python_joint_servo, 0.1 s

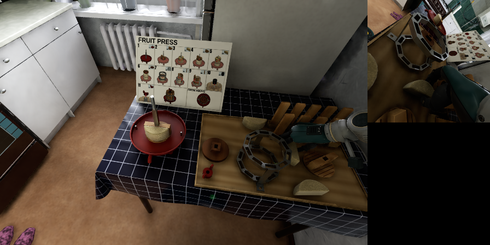R joints 95 79 -120 88 132 -44 -90, 494 -388 48, 19 -8 -98, 34 94 -1, 36, tips 15 21 124, 24 73 125, 6 73 125, -10 40 66, -21 39 59. Torso joints 630. Base. Camera 130 -3 598, 65 3 -76, 4 -100 0
arm.servo_j([1.659, 1.378, -2.089, 1.537, 2.298, -0.773, -1.571])
arm.gripper.move(0.036)
arm.move_thumb(0.015, 0.021, 0.124)
arm.move_index(0.024, 0.073, 0.125)
arm.move_middle(0.006, 0.073, 0.125)
arm.move_ring(-0.010, 0.040, 0.066)
arm.move_little(-0.021, 0.039, 0.059)
torso.move(0.630)
base.move(0.000, 0.000, 0.000)

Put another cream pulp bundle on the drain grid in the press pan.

arm.servo_j([1.656, 1.378, -2.088, 1.536, 2.300, -0.770, -1.576])
arm.gripper.move(0.018)
arm.move_thumb(0.016, 0.030, 0.123)
arm.move_index(0.023, 0.066, 0.125)
arm.move_middle(0.006, 0.068, 0.124)
arm.move_ring(-0.010, 0.040, 0.063)
arm.move_little(-0.021, 0.039, 0.057)
